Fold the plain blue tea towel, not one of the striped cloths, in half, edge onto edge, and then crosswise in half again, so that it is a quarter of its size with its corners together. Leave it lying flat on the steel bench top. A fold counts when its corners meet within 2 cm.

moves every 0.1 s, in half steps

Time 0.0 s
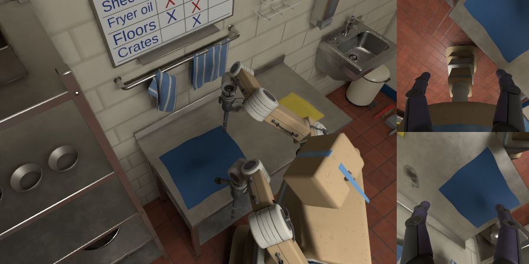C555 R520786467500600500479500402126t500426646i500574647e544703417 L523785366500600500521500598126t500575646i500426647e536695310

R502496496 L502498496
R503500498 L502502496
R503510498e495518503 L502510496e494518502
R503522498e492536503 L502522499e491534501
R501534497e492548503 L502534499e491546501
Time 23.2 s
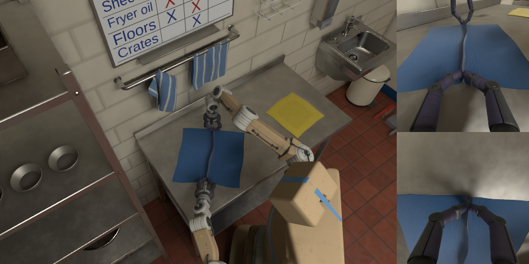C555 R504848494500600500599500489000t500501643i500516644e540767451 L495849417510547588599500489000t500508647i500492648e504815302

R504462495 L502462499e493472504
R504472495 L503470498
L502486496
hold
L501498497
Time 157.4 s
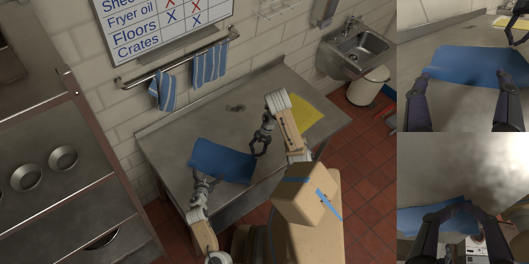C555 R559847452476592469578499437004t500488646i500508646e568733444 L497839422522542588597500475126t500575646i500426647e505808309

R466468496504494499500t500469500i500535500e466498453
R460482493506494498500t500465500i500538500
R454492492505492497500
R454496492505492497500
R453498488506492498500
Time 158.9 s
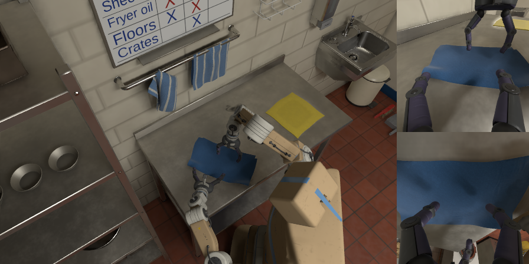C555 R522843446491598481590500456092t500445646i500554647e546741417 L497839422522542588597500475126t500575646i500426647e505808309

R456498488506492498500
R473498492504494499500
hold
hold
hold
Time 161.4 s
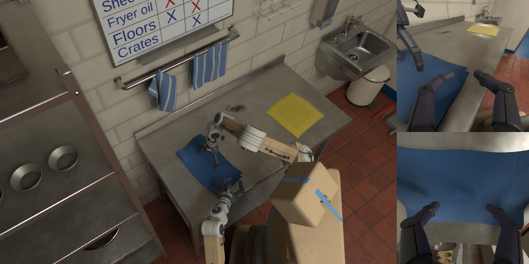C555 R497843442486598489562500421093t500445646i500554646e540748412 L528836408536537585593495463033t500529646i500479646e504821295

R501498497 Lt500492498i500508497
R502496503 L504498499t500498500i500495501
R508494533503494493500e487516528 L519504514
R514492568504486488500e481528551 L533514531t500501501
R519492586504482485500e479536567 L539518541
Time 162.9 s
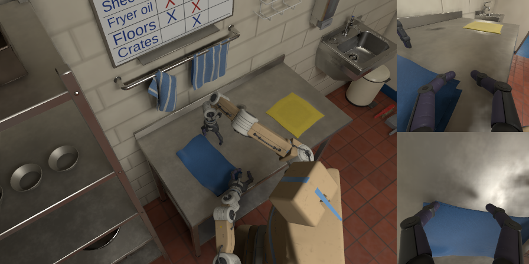C555 R504847477507600494576491436092t500445646i500554646e538762441 L542848427536537585593495463029t500523646i500478646e514827311

hold
hold
hold
R502504496 L506504494
R502512496503498501500 L508510490
R502514496 L508514490
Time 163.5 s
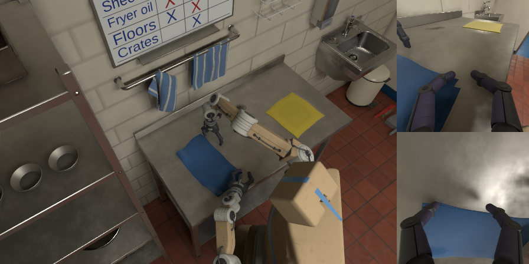C555 R504848477507600494576491436092t500445646i500554646e537762440 L543850426536537585593495463029t500523646i500478646e515828311

R502512496 L504512492
L504506495
L503502498
hold
hold
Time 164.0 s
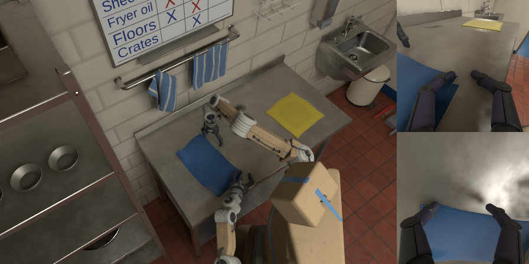C555 R504850477506600495577492436092t500445646i500554646e536763439 L544852425536537585593495463029t500523646i500477646e515830310

R502502499 L504500495
R499502503 L507500493i500499500
R498500504 L508500490
R498500504 L508500490
R498500504 L508500490i500501500
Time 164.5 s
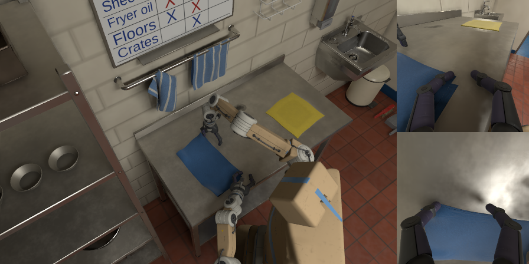C555 R503850478506600495577493436090t500448646i500554646e536764441 L545852424536537586593495463032t500523646i500475647e515830309

R497500507 L509500492
R497500507t500496499 L509500492i500503500
R498500504 L508500490i500504500
Rt500494499 Li500505499
R502500499t500493500 Li500506499
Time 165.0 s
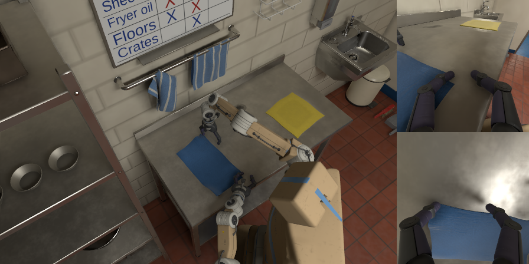C555 R502850480506600495577492436092t500446645i500554646e537765444 L546852422536537586593495463031t500524646i500476647e515831308

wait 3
L503500498
L505500497
R503500498 L507500493
Rt500498500 L508500490
hold
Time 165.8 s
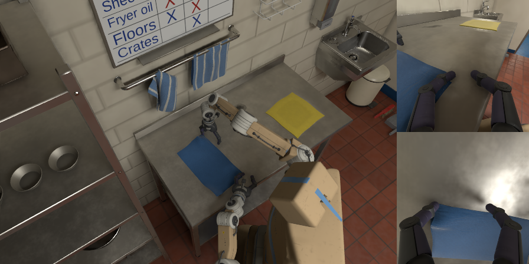C555 R501850480506600495577492436093t500444646i500554646e537765444 L547852422536537586593495463029t500524646i500478647e515832307

R502496496 L504496495
R503486498t500499500 L503486498
R503472498 L503472498e489480505
R504456495t500501500 L503456498i500500499
R504456495t500502500 L502456496i500498500
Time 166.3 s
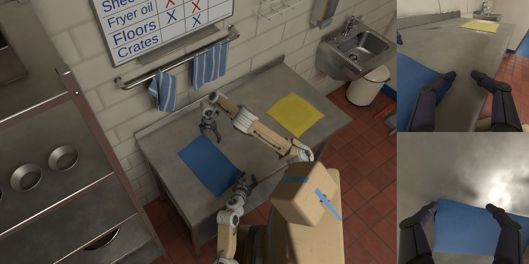C555 R501845480506600495577492436094t500444646i500554646e539763445 L547847421536538585593495463028t500524646i500479646e513829307

R504474495 L502472496
hold
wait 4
R505496497
hold
R504496495
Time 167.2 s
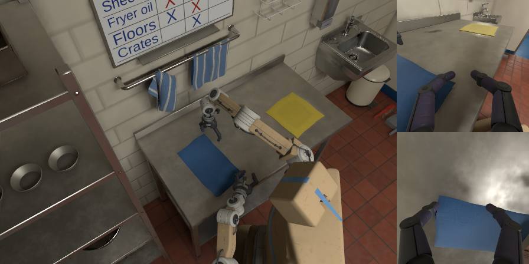C555 R502842480507600495576492436093t500445646i500554646e540761445 L547844421536537585593495463030t500524646i500477646e513828308

hold
hold
R500502457497506507500 L491492489t500504500i500496500
R497504416496514512500 L480488480499500503500t500516500i500484500
R496502392494518513500 L474484472t500527500i500473500
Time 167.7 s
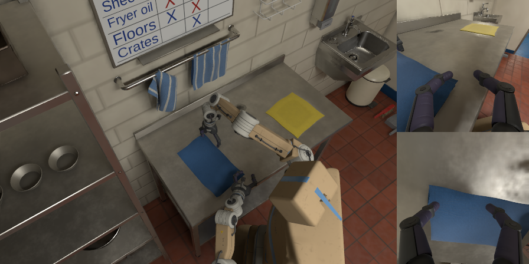C555 R500843469500600493573495431093t500445646i500554646e538758436 L544843419536538585593495463049t500534646i500468647e511827306

R495502395494518513500 L474486472501498504500t500534500i500465500
R495506402494516513500 L476486475t500529500i500466499
R497506408496516512500 L475486476499498503500i500478499
R497508423495512511500 L475486476t500510499
R498512439496510508500e506492462 L475486476499498503500t500506500
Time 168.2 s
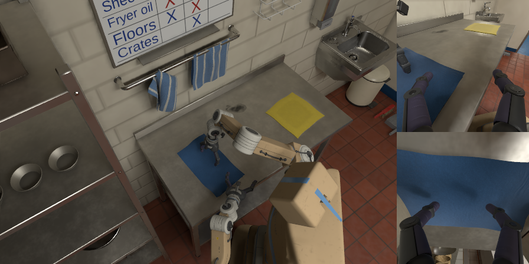C555 R498845446488599490563500422093t500445646i500554646e537753413 L537839413534539586593497464122t500569646i500431647e508825300

R501516461498506504500e504494485 L476486475t500504500
R501518480499504503500e499500498 L477486477499500503500t500501500
R501522490 L475486476499500503500t500499500
R502520496 L477488477499498503500
R502512499 L486492483499498503500t500499500
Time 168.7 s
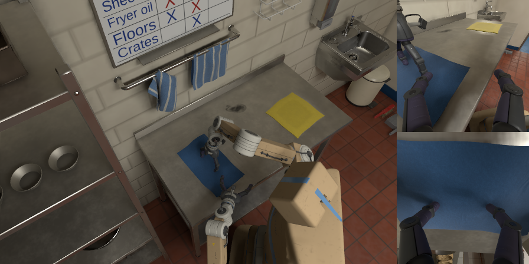C555 R498851442486598489561500421093t500445646i500554646e537753410 L530837407532540586594500466124t500571646i500430647e505822294

hold
hold
hold
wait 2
Ri500499501 L501498502
hold
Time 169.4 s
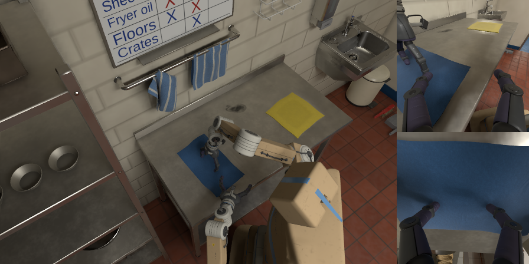C555 R498851442486598489561500421093t500445646i500554646e536753411 L530837407531540586594500466123t500570646i500430647e504822294

R503502498t500500501
hold
hold
R503502498500486500500 L480498499500498500500
R503502498500474500500 L460498500500496500500
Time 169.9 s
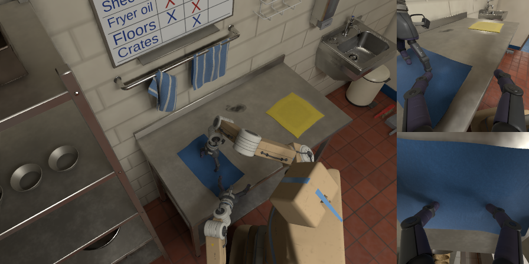C555 R498851442487598488566500425093t500445647i500554647e536754411 L527837407531540586594500467123t500570646i500430647e504822294

R503502498500468500500t500501500 L452498503498496501500
R505502497500466500500 L452498503498496501500
R507502496500466500500 L453498502500494500500e492482498
R507502496500468500500 L452500500500494500500
R506502498500468500500 L453500502498496501500
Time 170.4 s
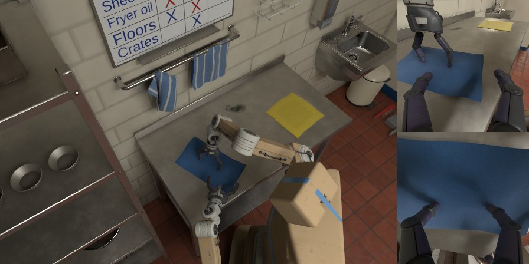C555 R499851441490598485584500446093t500445646i500554647e535755413 L513837408527541587596500471123t500570646i500430647e502818293

R506502498500466500500t500501499 L453500502498496501500
R505502497500466500500 L452498503498494501500
R505502497500466500500 L451498502498494501500
R506502498501466502500t500501500 L453498502500494500500
R506502498501470502500 L456498503
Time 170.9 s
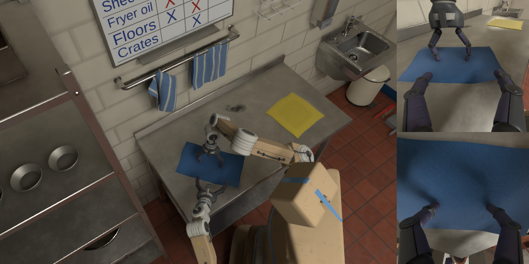C555 R499851440495598483596500473092t500446645i500554647e534757414 L500838409523542588597500475123t500570646i500430647e502814295

R505502497500480500500 L472498502500496500500
hold
Rt500500501
R503502498501498502500i500498500
hold
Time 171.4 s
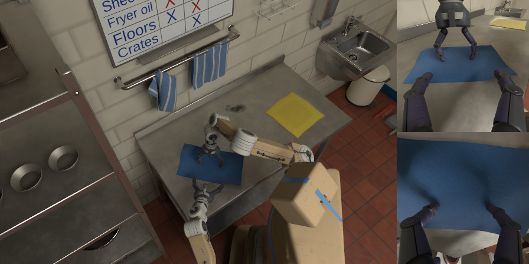C555 R500851440496598482598500479092t500445646i500554646e534758414 L497838410522542588597500476123t500570646i500430647e501813296

hold
R503492501502500499500 L502502506
R503480501 L500506514499498503500
R504472499503500501500i500500501 L499506517499496503500
R506470498i500501500 L501504516
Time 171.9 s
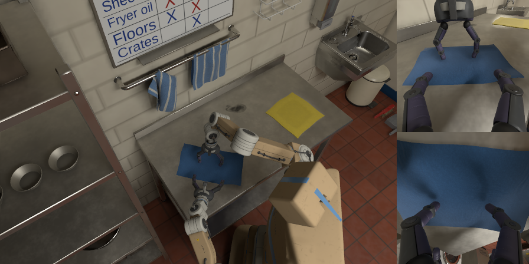C555 R500847441496599484598500479091t500446646i500553647e535756413 L497839413520543588597500477123t500570646i500430647e502813299

L503502508500496500500
R502492499
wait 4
L502496496
R502498499
hold
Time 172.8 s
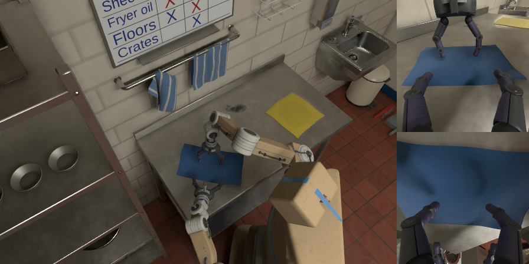C555 R500846441497599484598500479092t500446646i500554647e535755413 L497840414519543588598500479123t500570646i500430647e503813299

hold
hold
R506494508504500499500t500488500i500512500 L502502503
R506494520509500499500t500487500i500516500 L501506512
R507494524511500498500 L503508515
R509494525511500498500t500492499 L501508516
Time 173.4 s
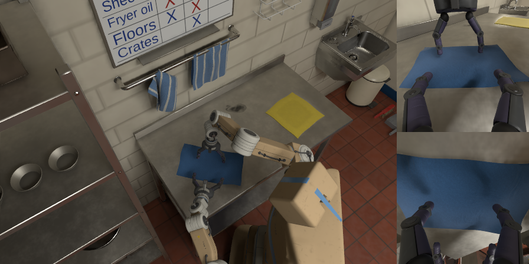C555 R501845445498599489598500479120t500433646i500569647e535755413 L497841416519543588598500479123t500570646i500430647e503813302

R508494523509500499500 L503508515
R508494523509500499500t500497500 L502506513500502500500
R508494523509500496500 L502506513
R508494523509500496500t500501500 L500506514
R507492524509500499500 L501506516
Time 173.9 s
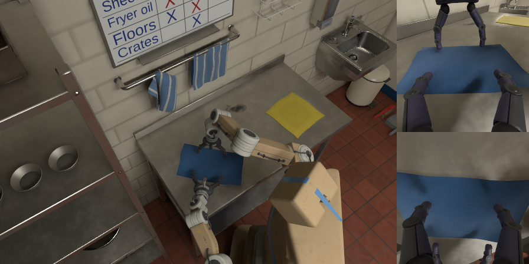C555 R503844453500600497598499479124t500429646i500570647e535756412 L496844421520543588597500478123t500570646i500430647e506812308

R507492522509500499500 L502506513
R505494511
L502498499
hold
R503498498 L503498498502500499500
hold
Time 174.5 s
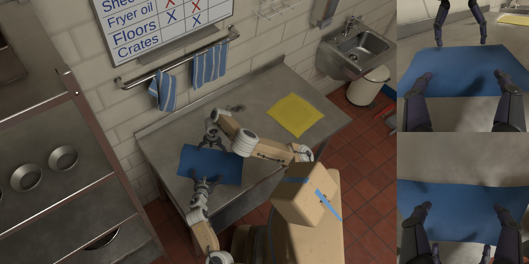C555 R503844455500600500598500479124t500430646i500570647e535756412 L496845423520542588598500478123t500570646i500430647e507812310

hold
R502510499 L502508496501498502500
R501524497 L504522495501496502500
R501528497501498502500 L505526497500496500500
R501520497e494510506 L503520498
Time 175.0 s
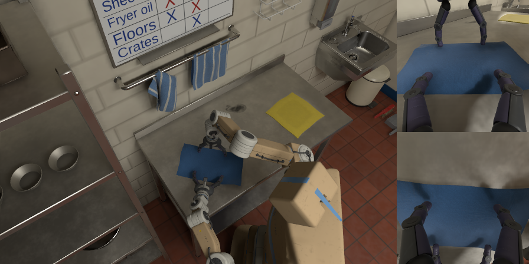C555 R503848455500600501598500480124t500430646i500570647e533759412 L497849423518542589598500480123t500570646i500430647e508815310

R502516499 L502516496
R503514498 L502514496
hold
hold
hold
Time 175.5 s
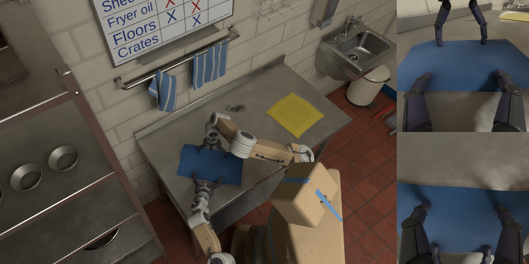C555 R503851455500600501598500480126t500429646i500571646e533759413 L497852423518542589598500480123t500570646i500430647e508816310

hold
Rt500506501i500494501 Lt500495500i500505500
hold
Li500505500
Rt500505500i500493501 Lt500496500i500506500
Ri500492501 Lt500496500i500506500
Lt500496500i500506500
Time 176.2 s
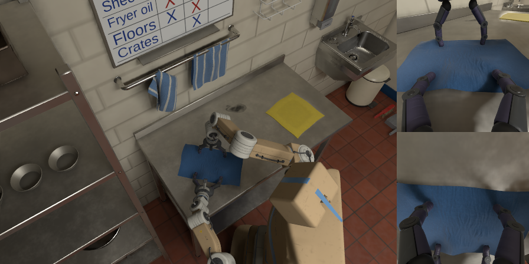C555 R503851455500600501598500480118t500433645i500568645e533759412 L497852423518542589598500480112t500566645i500437646e508816310

Rt500499501i500492501 Lt500496501i500507501
Ri500491501 Lt500496501i500507501
Lt500495501i500507501
Ri500491501
Ri500491501 Lt500495500i500505500
Ri500491501 Li500505500
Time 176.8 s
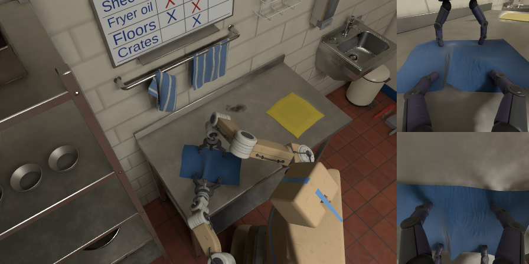C555 R503851455500600501598500480113t500432646i500561645e533759412 L497852423518542589598500480100t500561646i500445646e508816310

Ri500491501 Lt500501500i500505500
Ri500491501 Li500506500
Ri500491502 Li500506500
Ri500491502 Li500506500
Ri500491502 Li500506500
Ri500492501 Li500506500
Ri500492501 Li500506500
Li500506500
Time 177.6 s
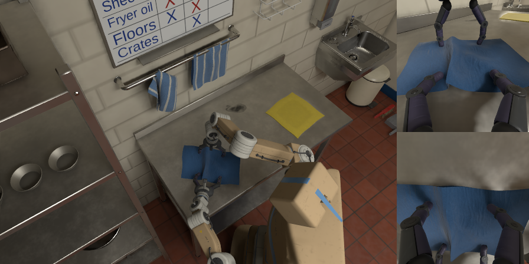C555 R503851455500600501598500480108t500432646i500556645e533759413 L497852423518542589598500480091t500562646i500455646e508816310

Ri500492501 Li500506500
Li500506500
Ri500492501
Li500505500
Ri500492501 Li500505500
Ri500497501 Li500505500
Rt500516502i500481501 Li500505500
Rt500528502i500464497 Li500505500
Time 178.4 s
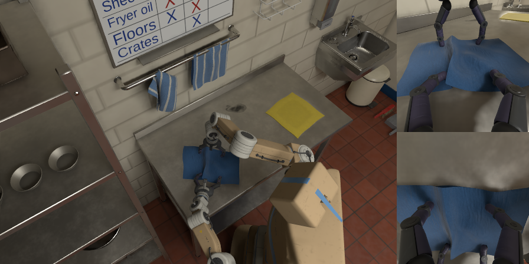C555 R503851455500600501598500480094t500438647i500549646e533759413 L497852423518542589598500480083t500562646i500462646e508816310

Rt500538500i500451491 Lt500488500i500507499
Rt500534496i500458488 Lt500474500i500523495
Rt500530493i500472489 Lt500463497i500537488
Rt500521493i500485494 Lt500465494i500538484
Rt500482502i500512511 L501502497499498503500t500470492i500531486
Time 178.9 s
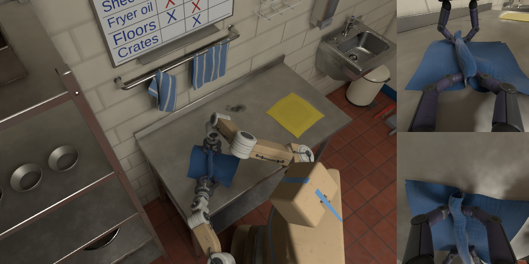C555 R503851455499600501598501480008t500477642i500501636e533760412 L497852423518542589598500480007t500523643i500500635e508816310

Rt500501502i500509509 Lt500477492i500522491
Rt500513498i500493499 Lt500481494i500517495
Rt500528491i500474484 Lt500481493i500516494
Rt500525491i500472483 Lt500479492i500517492
Rt500520492 L503502498t500478491i500518491
Ri500475485 Lt500477490i500519490
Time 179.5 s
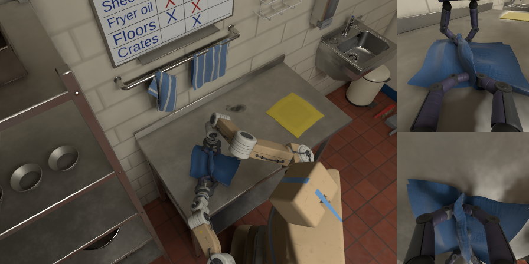C555 R503851455499600501598501480002t500485642i500503641e533760412 L497852423517542589598500481000t500521645i500505637e508817310

Rt500519492i500474484 Lt500476490i500520489
Rt500520491i500473483 Lt500476489
Lt500475489i500520488
Ri500473482
Rt500521490
hold
hold
Ri500472482 Li500521487
hold
hold
hold
Lt500474488
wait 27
R502494499 L503498498
R500486500 L503492498
R497478502t500522490 L503484498
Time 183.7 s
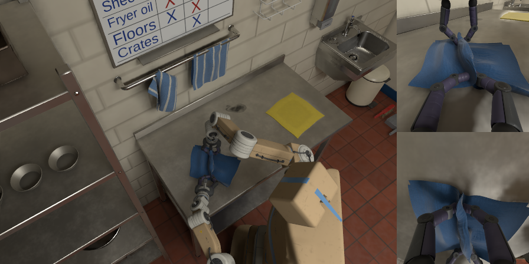C555 R502850455500600501598500480001t500485643i500502642e533759412 L497851423517542589598500481000t500522645i500505638e508817310

R496472501i500472481 L502480496
R494466499 L502476496
R493464497t500522489 L501474494
R493466500i500471480 L503474493e491480497
R493470500 L504476495e492482498
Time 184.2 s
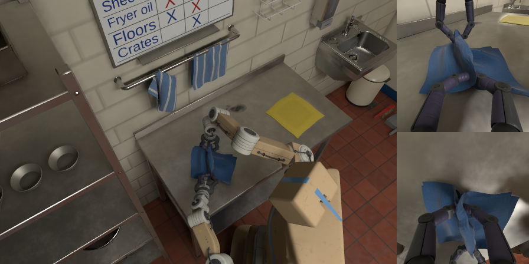C555 R500842456500600501598500480000t500486644i500503643e535755414 L497845422517542589598501481000t500522645i500505638e507814308

R496478498
hold
R502496499 L502496496
hold
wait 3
R503498498t500518493i500476486
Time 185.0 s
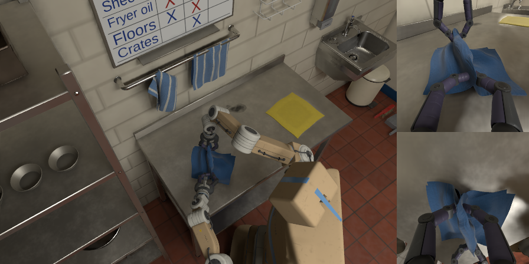C555 R499840456500600501598500480000t500486644i500503643e536754415 L497844422517542589598500481000t500522645i500505638e506813308

R503498498497500499500t500491506i500506505
R503498498t500456507i500550509
Rt500444501i500565503
Rt500454496i500561497
Rt500478494i500533493
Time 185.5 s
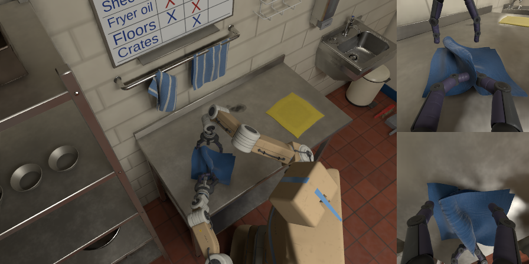C555 R500840456500600499598500480121t500430648i500567649e536754416 L497844422517542589598500481000t500522645i500505638e506813308

R505498497t500492497i500514496
R505500497
R505500497
R506500498
R506498498
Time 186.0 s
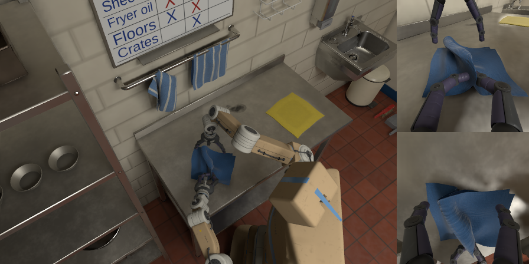C555 R500841456500600499598500480126t500425646i500575646e536754415 L497844422517542589598500481000t500522645i500505638e506813308

R506498498
R508500497
hold
R505500497
R505498497
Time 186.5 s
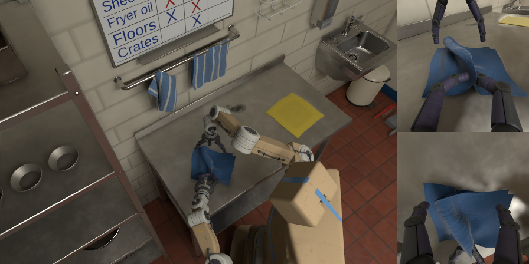C555 R501842456500600499598500480126t500425646i500575646e536755415 L497844422517542589598500481000t500522645i500505638e506813308

R506498498
R506498498
R506500498
R508500497
R508498497
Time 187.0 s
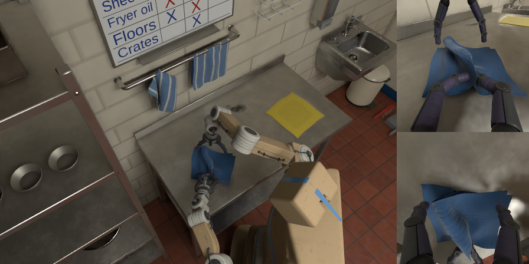C555 R502842456500600499598500480126t500425646i500575646e536755414 L497844422517542589598500481000t500522645i500505638e506813308

R506498498
R507498500
R507500500
R508498497
R508498497
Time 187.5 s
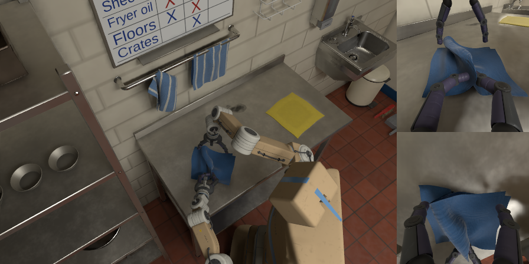C555 R504842456500600499598500480126t500425646i500575646e536755414 L497844422517542589598500481000t500522645i500505638e506813308

R506498498
R507498500
R507498500
R506498498
R506498498
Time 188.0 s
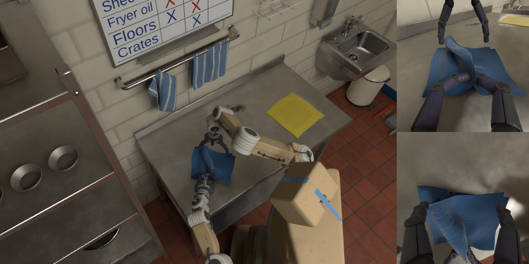C555 R505843457500600499598500480126t500425646i500575646e536755413 L497844422517542589598500481000t500522645i500505638e506813308

R509498499
R509500499
hold
R506498498
R506498498
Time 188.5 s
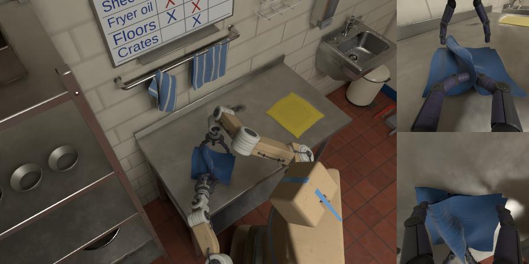C555 R506843457500600499598500480126t500425646i500575646e536755413 L497844422517542589598500481000t500522645i500505638e506813308

R506498498
hold
hold
hold
R509498511503510505500
R515502523505520511500
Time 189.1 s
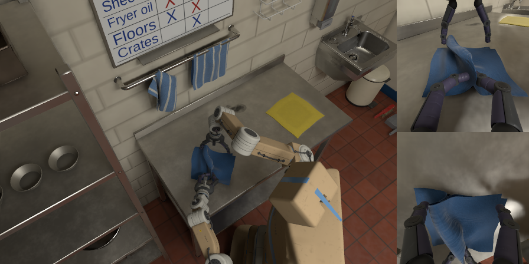C555 R507844458499600500597501477126t500425646i500575646e536755413 L497844422517542589598500481000t500522645i500505638e506813308

R518506524503520512500 L503496498
R519510518504516509500
R518514512503512505500
R512514504
R508514502501502502500
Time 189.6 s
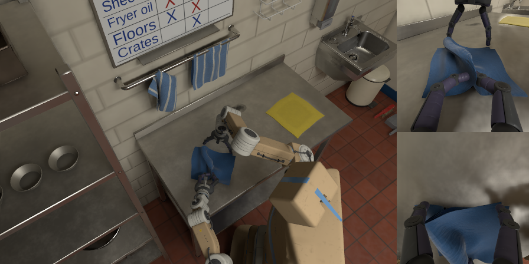C555 R511847463492600503593508465126t500425646i500575646e535756413 L497844423517542589598500481000t500522645i500505638e506813308

R504514499
R503508498500500500500
hold
Ri500499500
hold
R503498498
